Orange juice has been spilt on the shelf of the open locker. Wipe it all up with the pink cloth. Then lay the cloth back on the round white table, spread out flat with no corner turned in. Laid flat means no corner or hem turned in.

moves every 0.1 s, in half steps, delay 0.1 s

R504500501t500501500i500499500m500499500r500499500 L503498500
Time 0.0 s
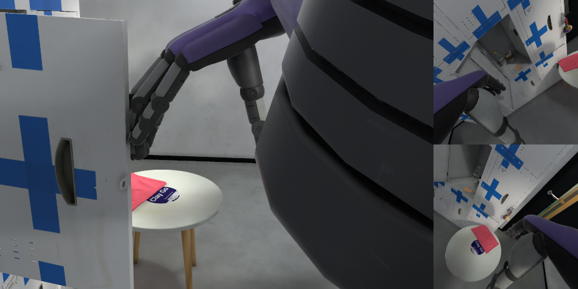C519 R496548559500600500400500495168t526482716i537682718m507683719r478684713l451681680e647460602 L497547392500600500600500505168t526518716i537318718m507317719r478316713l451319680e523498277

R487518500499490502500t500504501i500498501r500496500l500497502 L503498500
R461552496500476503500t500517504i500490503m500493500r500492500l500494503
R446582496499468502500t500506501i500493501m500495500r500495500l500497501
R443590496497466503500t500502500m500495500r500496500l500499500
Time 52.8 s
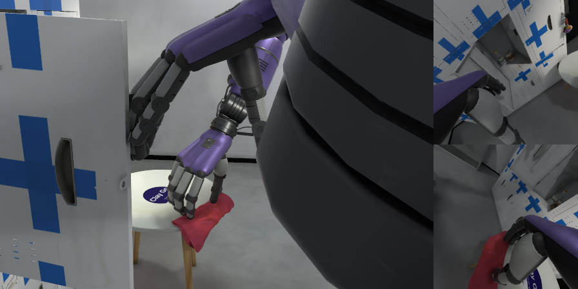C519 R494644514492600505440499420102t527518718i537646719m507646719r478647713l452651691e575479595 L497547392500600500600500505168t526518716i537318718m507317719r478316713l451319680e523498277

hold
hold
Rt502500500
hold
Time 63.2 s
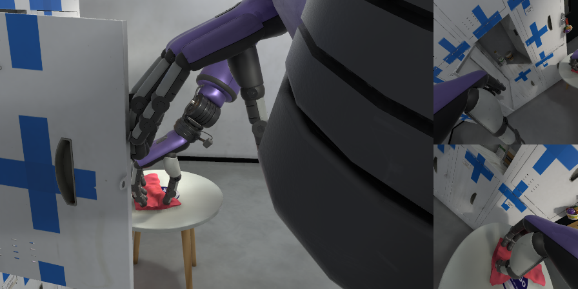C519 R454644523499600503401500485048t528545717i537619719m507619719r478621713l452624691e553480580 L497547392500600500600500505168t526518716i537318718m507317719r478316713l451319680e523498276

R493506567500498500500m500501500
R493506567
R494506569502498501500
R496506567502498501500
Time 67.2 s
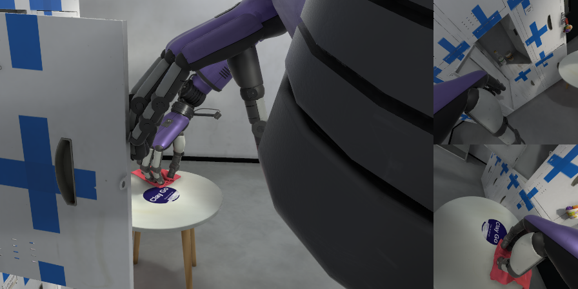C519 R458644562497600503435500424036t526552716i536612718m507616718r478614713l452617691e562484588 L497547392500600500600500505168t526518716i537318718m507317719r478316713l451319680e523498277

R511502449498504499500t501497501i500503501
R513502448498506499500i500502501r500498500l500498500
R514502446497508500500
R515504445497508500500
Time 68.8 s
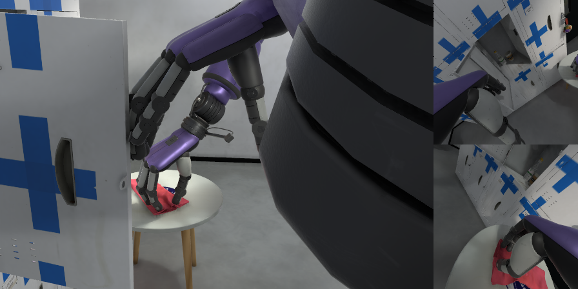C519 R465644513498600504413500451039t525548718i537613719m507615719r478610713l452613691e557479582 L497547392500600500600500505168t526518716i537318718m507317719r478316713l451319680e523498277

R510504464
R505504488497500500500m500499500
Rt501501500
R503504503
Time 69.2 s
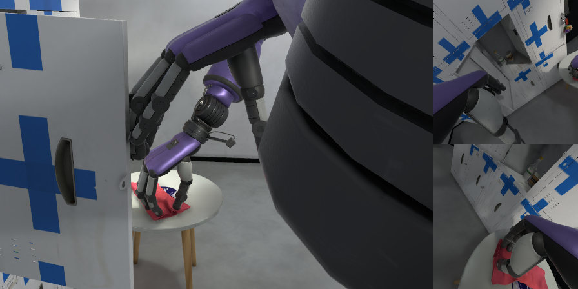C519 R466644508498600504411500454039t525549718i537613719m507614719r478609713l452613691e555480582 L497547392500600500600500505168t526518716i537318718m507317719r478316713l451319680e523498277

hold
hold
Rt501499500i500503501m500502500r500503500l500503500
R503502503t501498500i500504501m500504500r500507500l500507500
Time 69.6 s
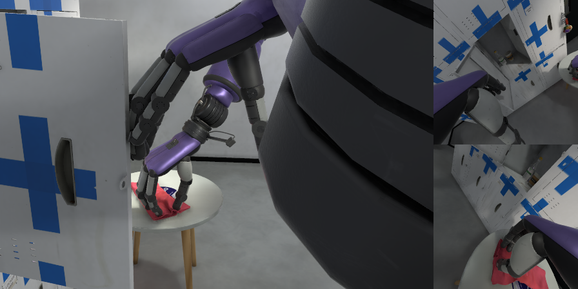C519 R466644509499600503412500453039t525549717i537613719m507614719r478610713l452614691e556480582 L497547392500600500600500505168t526518716i537318718m507317719r478316713l451319680e523498276

Rt501490500i500511500m500511500r500515500l500515500
R503496503t501490500i500512500r500513500l500513500e483508489
R503478505t501490500i500511500e486484483
R498456512497498503500t501494500e496470486
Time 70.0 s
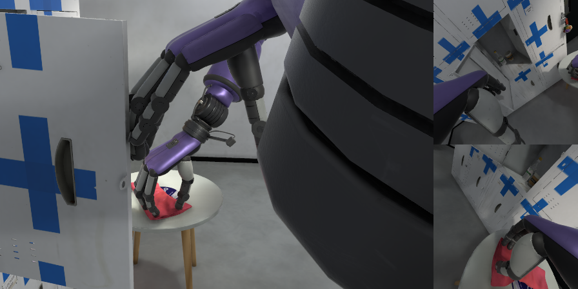C519 R467642509498600503412500453061t526538717i537626719m507625719r478625713l452629691e557479582 L497547392500600500600500505168t526518716i537318718m507317719r478316713l451319680e523498277

R484442531494492508500t500499500i500500501e519480508
R469440555489486509500t500502500i500497500
R462452570487482510500t500506500i500499500m500499500
R455464575485480511500t500503500i500496500m500497500r500498500l500498500
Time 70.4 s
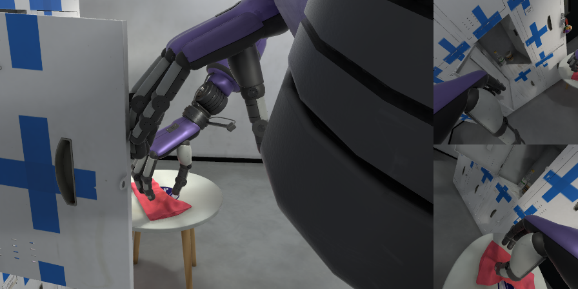C519 R460631517491599495417489445060t526539717i537625719m507625719r478626713l452629691e568477590 L497547392500600500600500505168t526518716i537318718m507317719r478316713l451319680e523498276

R444482581486480514500t500504500i500496500m500499500
R441498581488480514500t501512498i500491499m500496499
R462506557494488508500t500502500i500498500m500499500e477544496
R488500524t499496500i500502500e470514485
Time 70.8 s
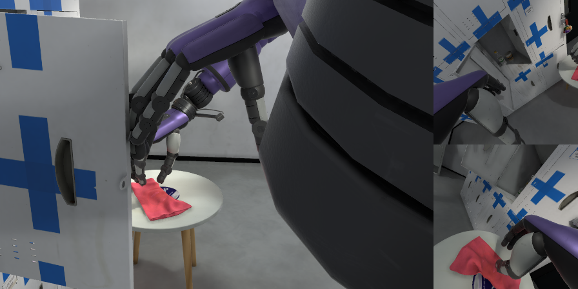C519 R449630531485598484428478434046t527548716i537618719m507621719r478624713l452628691e570487594 L497547392500600500600500505168t526518716i537318718m507317719r478316713l451319680e523498276

R502494501502504504500t499493501e475496484
Re468490478
Rm500501500e465490476
Re459488471
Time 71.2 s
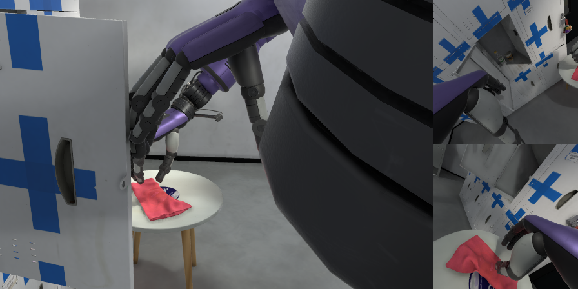C519 R449629531483597484427477435055t526541717i537622719m507622719r478624713l452628691e569484593 L497547392500600500600500505168t526518716i537318718m507317719r478316713l451319680e523498277

R500496503e456486468
Re453486466
Re453482463
Re454486464
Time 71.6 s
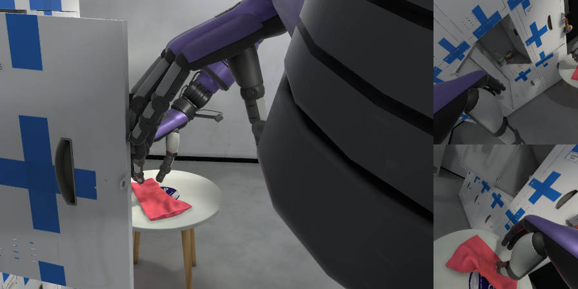C519 R449629531483597484427477436055t526541717i537622719m507623719r478624713l452628691e565479589 L497547392500600500600500505168t526518716i537318718m507317719r478316713l451319680e523498277

Re450486460
Re450482457
Re447484455
Re445482451
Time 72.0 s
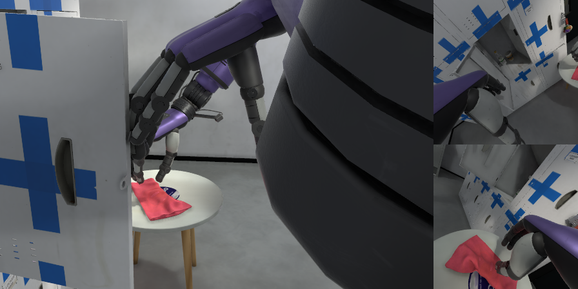C519 R449629531483597484427477436055t526541717i537622719m507623719r478624713l452628691e561475585 L497547392500600500600500505168t526518716i537318718m507317719r478316713l451319680e523498277

Re445486451
Re443484446
Re440484441
Re438484437
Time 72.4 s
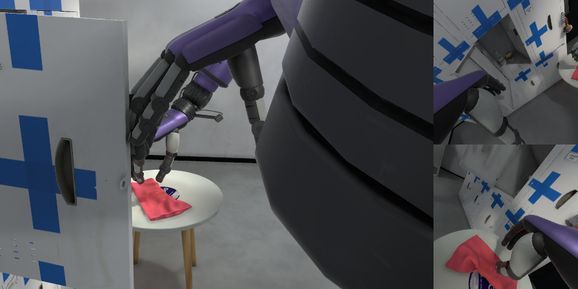C519 R449629531483597484427476436055t526541717i537622719m507623719r478624713l452628691e555470578 L497547392500600500600500505168t526518716i537318718m507317719r478316713l451319680e523498277

Re438486434
Re436488430
R494502510500498500500r500498500l500497500
R465508538496488505500t501507499i500497500m500499500e456558484
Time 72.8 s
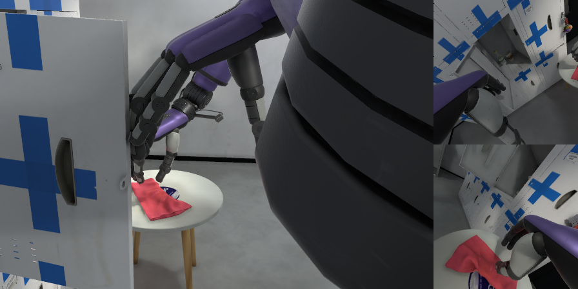C519 R448629532482597483428475435055t526541717i537622719m507623719r478623713l452627691e549466570 L497547392500600500600500505168t526518716i537318718m507317719r478316713l451319680e523498277

R450520562492482509500t501500500i500501500m499500500r500498500e464604511
R463540556492486506500t501508499i500496500m500498500e470614517
R486552532496494505500t500499500i500499500m500501500e475600511 Le501510496
R494540510t500506499i500496499m500498499
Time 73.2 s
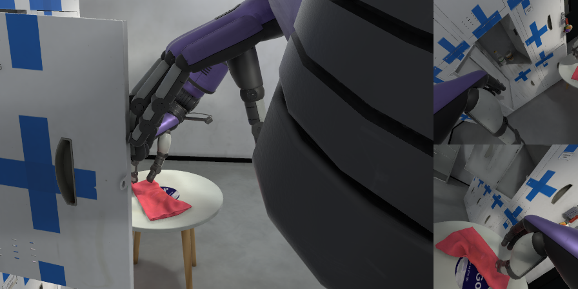C519 R439636541481595476437469429047t527547717i537619719m507622719r478621713l452625691e544483572 L497547392500600500600500505168t526518716i537318718m507317719r478316713l451319680e523498276

R507528504502506504500t499497501i500501500m500499500
R529518506503512503500
R549508510503516503500
R562498513500518503500t500496501
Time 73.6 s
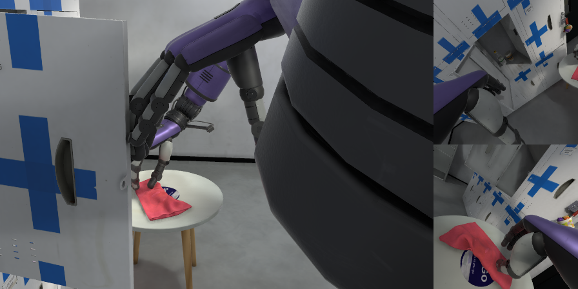C519 R444641543479595479433470433047t526547717i537620719m507621719r478621713l452625691e550485578 L497547392500600500600500505168t526518716i537318718m507317719r478316713l451319680e523498277

R565500513499518502500t501495501
R564500515499518502500
R564498515497516500500t501495501e556514542
R562500516497514500500t501495501
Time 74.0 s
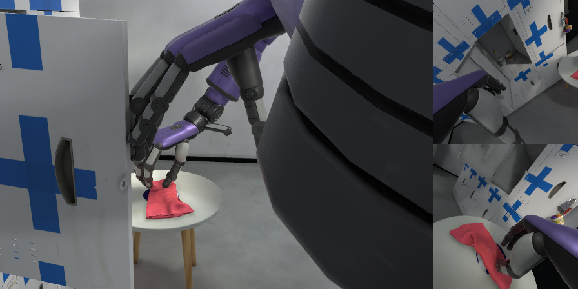C519 R457640546475595483424469443049t526545718i537620719m507621719r478621713l452625691e569484593 L497547392500600500600500505168t526518716i537318718m507317719r478316713l451319680e523498276

R561500515497514500500t501495500
R562500516497516497500
R561500518497514497500e562530532
R558500518497512500500t501496501e550522521
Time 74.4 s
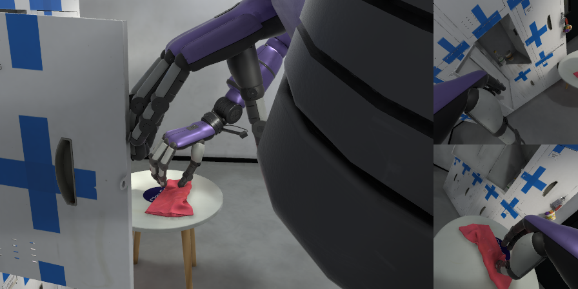C519 R469640548473595485417469453051t526543717i537620719m507621719r478621713l452625691e593493606 L497547392500600500600500505168t526518716i537318718m507317719r478316713l451319680e523498276

R555498518499510502500e537508513
R555498515498510499500e516488503
R551500514500510497500e482462490
R552502516501510496500t500496501e460448482
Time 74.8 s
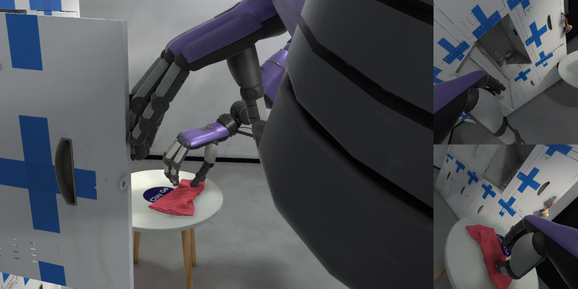C519 R480640551470594486414467461051t527543718i537620719m507621719r478621713l452625691e604493609 L497547392500600500600500505168t526518716i537318718m507317719r478316713l451319680e523498277

R556502514501510496500e469452484
R561502512502510494500e473462485
R563506512502510494500t499498501e479468488
R550504509502508494500
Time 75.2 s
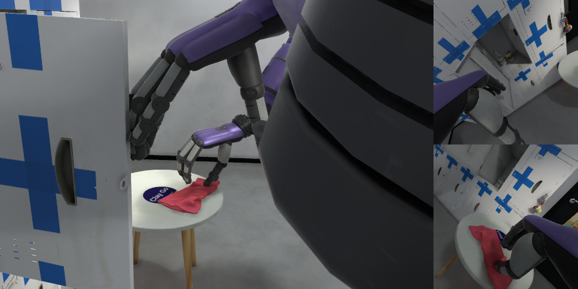C519 R492640554468594489411466470052t527542718i537620719m507621719r478621713l452625691e601481606 L497547392500600500600500505168t526518716i537318718m507317719r478316713l451319680e523497277

R529504506
R507504504
Rt500497500
hold
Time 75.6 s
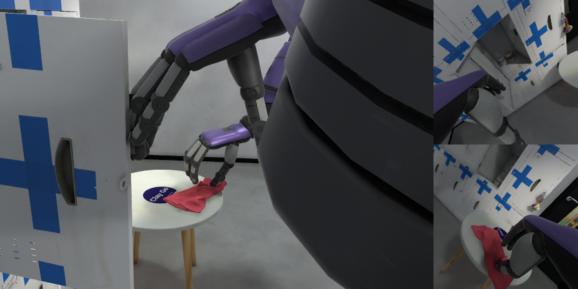C519 R495640554470595490410469471050t526544718i537620719m507621719r478621713l452625691e600478605 L497547392500600500600500505168t526518716i537318718m507317719r478316713l451319680e523498277

R502492504
R505472507t500495500
R508456512499496504500e501476493
R516460527494492510500t500501500e501486496
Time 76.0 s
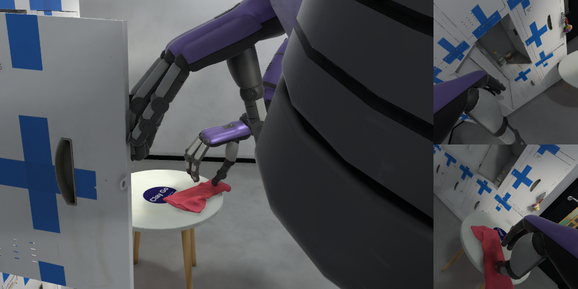C519 R496635555469595490410467470054t526540718i537620719m507621719r478621713l452625691e600472603 L497547392500600500600500505168t526518716i537318718m507317719r478316713l451319680e523498277

R528478542491488513500t500503500e502500501
R535488551490484515500e506518508
R542484559487480518500e518532516
R548484567485478521500
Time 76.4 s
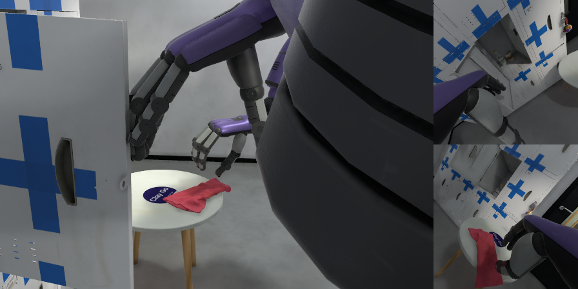C519 R503629565458588479420453463051t526543718i537620719m507621719r478621713l452625691e603471603 L497547392500600500600500505168t526518716i537318718m507317719r478316713l451319680e523498276

R551498570482478521500
R547518566483478520500
R539534556484480518500
R534540550487482518500
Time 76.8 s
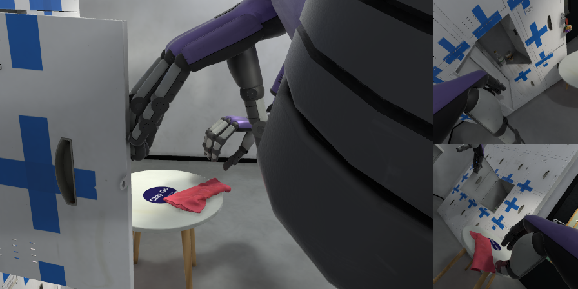C519 R511630578448576461437435457051t526543718i537620719m507621719r478621713l452625691e609489609 L497547392500600500600500505168t526518716i537318718m507317719r478316713l451319680e523498276

R529542543490486515500
R524538539491490513500
R521536537492492512500
R521534531494494510500
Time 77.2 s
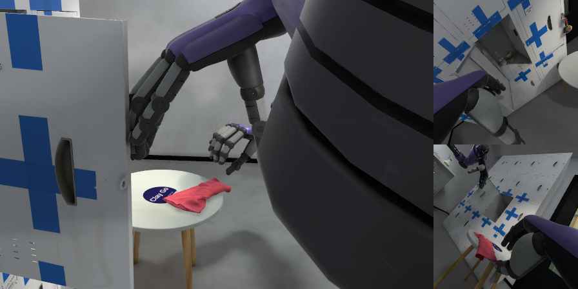C519 R516638585445566449451425456051t526543718i537620719m507621719r478621713l452625691e621515613 L497547392500600500600500505168t526518716i537318718m507317719r478316713l451319680e523498276

R513520516
hold
hold
R503498500
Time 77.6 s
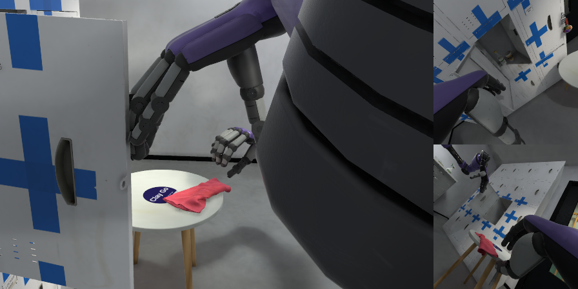C519 R517640587444564447453423457051t526543718i537620719m507621719r478621713l452625691e624523613 L497547392500600500600500505168t526518716i537318718m507317719r478316713l451319680e523498277

hold
Rt500502500i500499500m500499500r500498500l500498500
R502508488495500506500t500503499m500499500
R498526472487500515500t500501500i500500501l500499500
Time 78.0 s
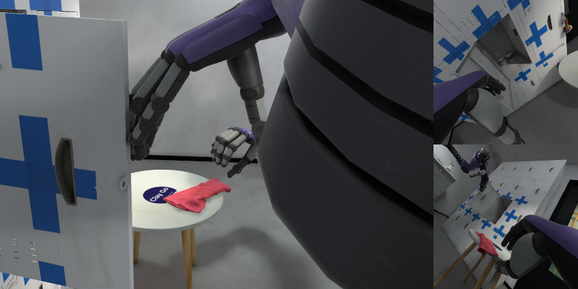C519 R517641587443563447454422457049t526545718i537619719m507620719r478620713l452623692e625525613 L497547392500600500600500505168t526518716i537318718m507317719r478316713l451319680e523498277

R497538461482500521500t500503499i500499500r500499500l500499500
R495536459482502521500t500499500
R489522464486502514500t500503499i500497499
R484512473t501509499i500494499m500498500
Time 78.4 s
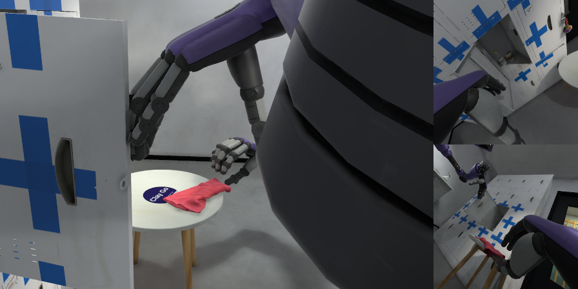C519 R515647578436547439466412467046t526546717i537618719m507620719r478619713l452622692e633551607 L497547392500600500600500505168t526518716i537318718m507317719r478316713l451319680e523498276

R483502480499502502500t501516497i500491498m500496499
R484500481t499496501i500502500m500500501
R483500483t499491502m500500501
R483500483
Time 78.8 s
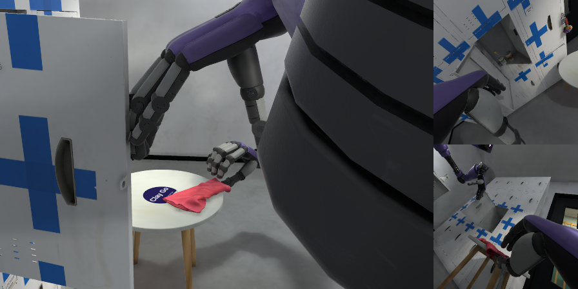C519 R511648574436546439466411468042t526549717i537616718m507618720r478619713l452622692e632554606 L497547392500600500600500505168t526518716i537318718m507317719r478316713l451319680e523498277

R489498488i500501501
hold
hold
hold
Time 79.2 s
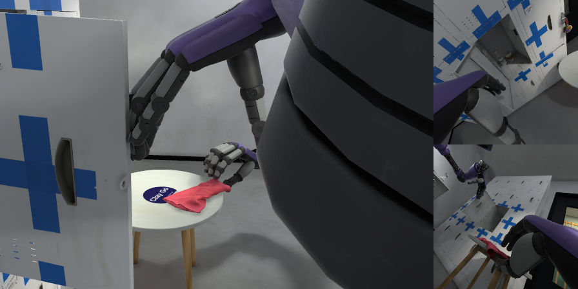C519 R509648572436547439466412468045t526547718i537617719m507618720r478619713l452622692e632554606 L497547392500600500600500505168t526518716i537318718m507317719r478316713l451319680e523498277

Rt500502500i500498500m500498500r500498500l500498500
Ri500499500m500499500r500495500l500495500
Rt501507499i500497499m500498499
Rt500503500i500496500m500496500
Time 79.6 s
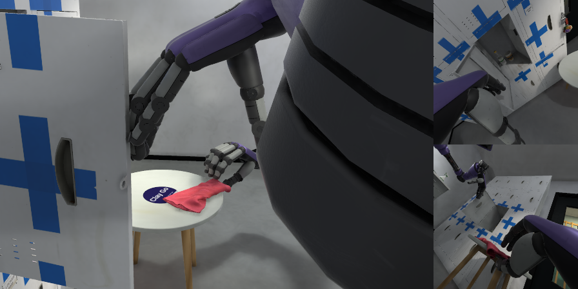C519 R509648572436547439466412468040t527550717i536615719m507616719r478615713l452618692e632554606 L497547392500600500600500505168t526518716i537318718m507317719r478316713l451319680e523498277

Rt500504499i500497500m500498500
Rt499498500i500501500
Rt500501500i500499500m500499500r500495500l500494500
R501496498t500498501i501500500m500499500r500499500l500498500
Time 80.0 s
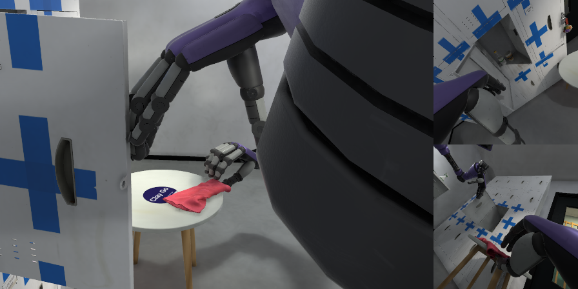C519 R509648572436547439466412468036t526551717i536614719m507614719r478613713l452616692e632554606 L497547392500600500600500505168t526518716i537318718m507317719r478316713l451319680e523498277

Rt500503500i500496500m500495500r500496500l500496499
Rt500504500i500496500m500495500
Ri500496500m500496500l500498500
Rt500504499
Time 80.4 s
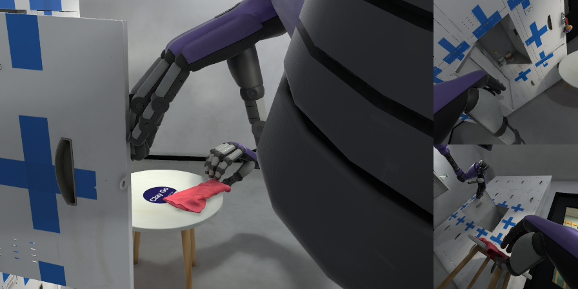C519 R509648572436547440466412468027t527555717i537609719m507608719r478609713l452612691e632554606 L497547392500600500600500505168t526518716i537318718m507317719r478316713l451319680e523498277

Rt500499500
Rt500501500i500499500m500499500r500495500l500495500
Rt500498501i500500501r500499500l500499500
Rt500503501i500496500m500495500r500496500l500497500
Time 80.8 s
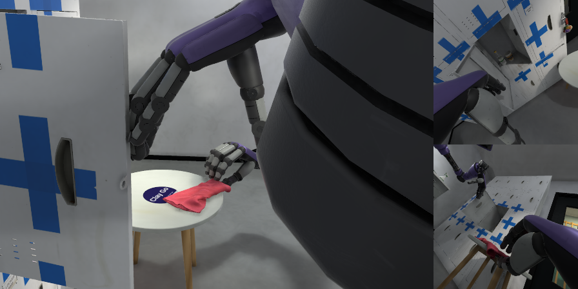C519 R509648572436547439466412468026t527556717i537608720m507607719r478606713l452609691e632554606 L497547392500600500600500505168t526518716i537318718m507317719r478316713l451319680e523498277

R500496500t500504500i500495500l500498500
Rt500505500
Rt500505499i500497500r500495500l500494500
Rt499500500i500499500r500499500l500497500
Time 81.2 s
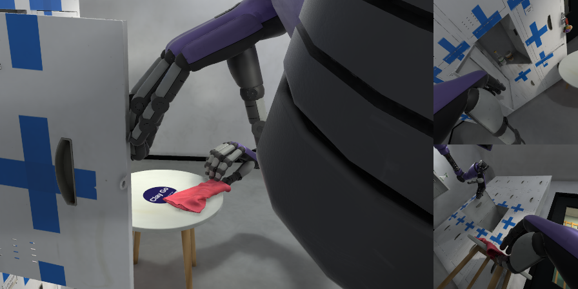C519 R509648572436547439466412468016t527561718i537603720m507603719r478602713l452606691e632554606 L497547392500600500600500505168t526518716i537318718m507317719r478316713l451319680e523498277

Rt499501500i500498500m500498500r500498500l500498500
Rt500503500i500495500m500495500r500498500l500498500
R501496498t500504500
Rt500501500i500499500m500499500r500497500
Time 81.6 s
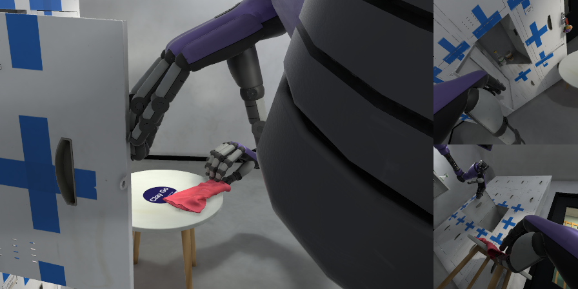C519 R509648572436547439466412468008t526564717i537598720m507598719r478599713l452602691e632554606 L497547392500600500600500505168t526518716i537318718m507317719r478316713l451319680e523498277

Rt500505499i500497499m500499499r500494500l500495500
Rt501511497i499494498m500497499r500494500l500495500
Rt501515495i499491497m500495498
R503496500t501512496
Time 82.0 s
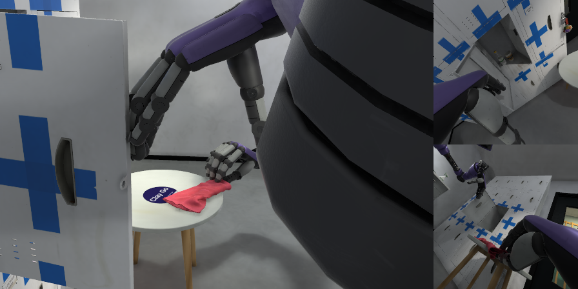C519 R509648572436547439466412468000t527570716i536596719m507595718r478593713l451597691e632553606 L497547392500600500600500505168t526518716i537318718m507317719r478316713l451319680e523498277

R503494500l500499500
R501488498t501511497
R500480497501500498500i500492498r500499500
R497464497504498495500l500499500
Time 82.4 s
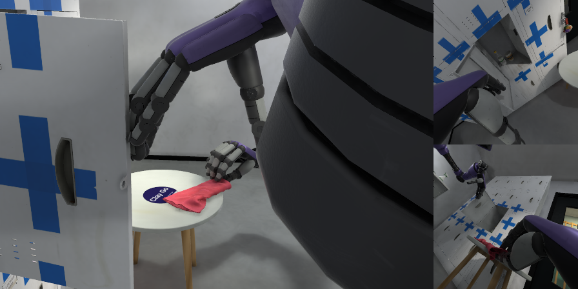C519 R509646572436547440465412468000t527571716i537597719m507594717r478592713l451596691e632551607 L497547392500600500600500505168t526518716i537318718m507317719r478316713l451319680e523498277

R495450496507496495500t501511496i499490497m500498500
R494442495507494495500t501512496r500499500l500499500
R495442493504494495500m500498500
R497460495503496497500l500499500
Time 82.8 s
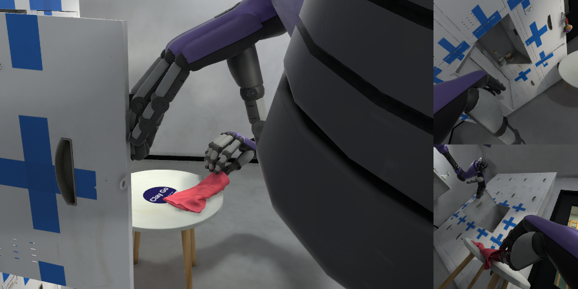C519 R507635571439552441462415464000t526571716i536596720m507593718r478591713l451595691e628533612 L497547392500600500600500505168t526518716i537318718m507317719r478316713l451319680e523498277

R500480497r500499500
Rm500498499
hold
hold
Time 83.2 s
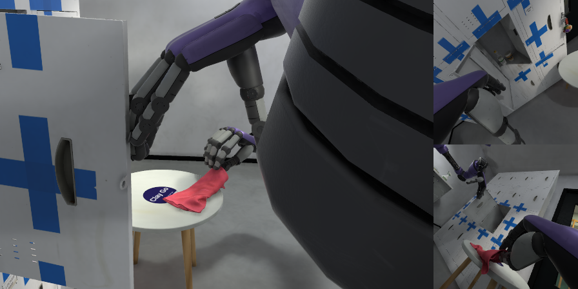C519 R507633570440553440462415463000t526571716i536596720m507593718r478590713l451594691e627530612 L497547392500600500600500505168t526518716i537318718m507317719r478316713l451319680e523498277

hold
hold
R504496498
hold
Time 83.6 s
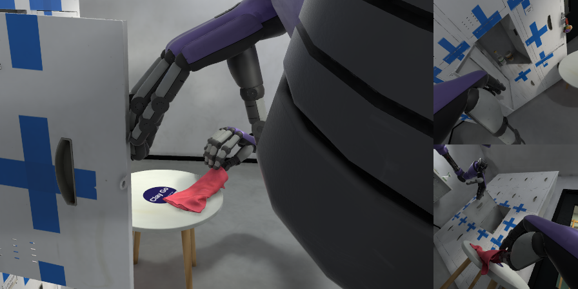C519 R507633570440553440462415463000t526571716i536596720m507593718r478590713l451594691e627530612 L497547392500600500600500505168t526518716i537318718m507317719r478316713l451319680e523498277

hold
hold
hold
hold
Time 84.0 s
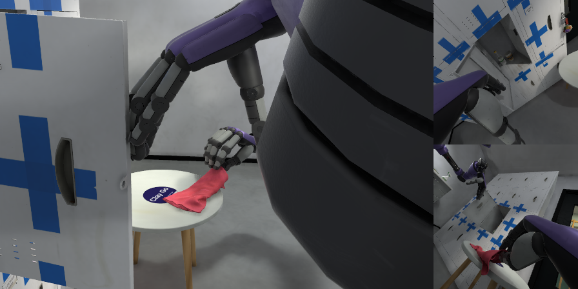C519 R507633570440553440462415463000t526571716i536596720m507593718r478590713l451594691e627530612 L497547392500600500600500505168t526518716i537318718m507317719r478316713l451319680e523498277

hold
hold
hold
hold
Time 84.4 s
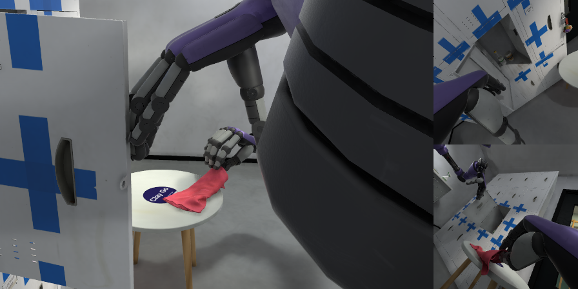C519 R507633570440553440462415463000t526571716i536596720m507593718r478590713l451594691e627530612 L497547392500600500600500505168t526518716i537318718m507317719r478316713l451319680e523498277

hold
hold
hold
hold
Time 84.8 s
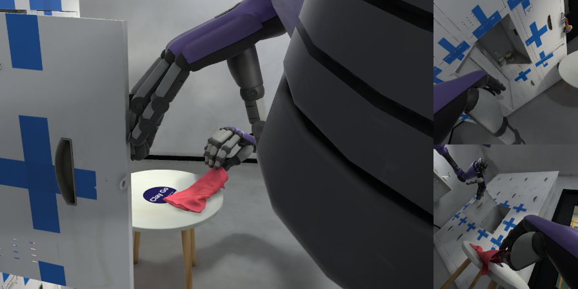C519 R507633570440553440462415463000t526571716i536596720m507593718r478590713l451594691e627530612 L497547392500600500600500505168t526518716i537318718m507317719r478316713l451319680e523498277

hold
hold
hold
hold
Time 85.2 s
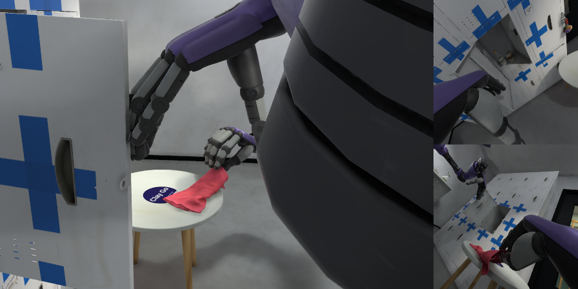C519 R507633570440553440462415463000t526571716i536596720m507593718r478590713l451594691e627530612 L497547392500600500600500505168t526518716i537318718m507317719r478316713l451319680e523498277

hold
hold
hold
hold
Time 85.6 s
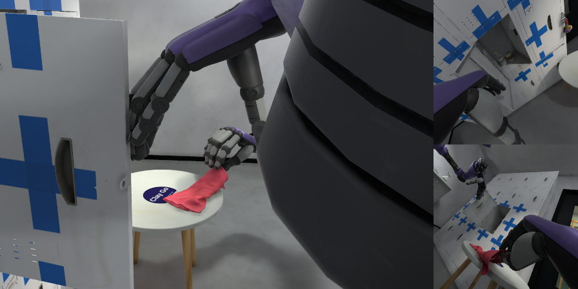C519 R507633570440553440462415463000t526571716i536596720m507593718r478590713l451594691e627530612 L497547392500600500600500505168t526518716i537318718m507317719r478316713l451319680e523498277

hold
hold
hold
hold
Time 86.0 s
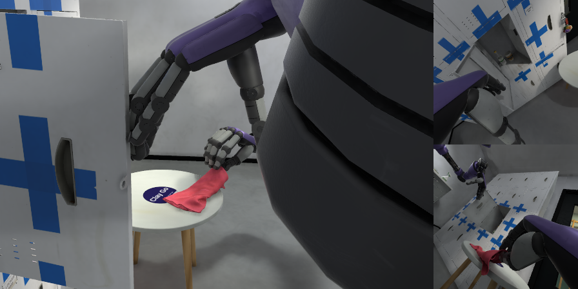C519 R507633570440553440462415463000t526571716i536596720m507593718r478590713l451594691e627530612 L497547392500600500600500505168t526518716i537318718m507317719r478316713l451319680e523498277

hold
hold
hold
hold
